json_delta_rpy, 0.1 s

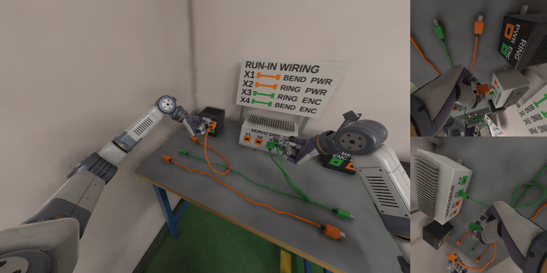R 605 -131 169, 49 83 -24, 14 -35 -92, 5, tips 17 32 125, 16 59 126, 6 45 63, -10 43 56, -22 42 51. L 671 153 161, 43 -90 -8, 4 -7 100, 7, tips 15 -32 124, 15 -64 125, 7 -45 63, -10 -43 56, -22 -42 51. Base. Head 16 36. Camera 134 24 497, 78 22 -59, 28 -96 0

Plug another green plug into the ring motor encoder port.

{"right": {"position": {"x": -0.7, "y": -3.2, "z": 1.5}, "rotation": {"roll": 1.9, "pitch": 1.6, "yaw": -1.6}, "grip": 0.00}, "left": {"grip": 0.00}}
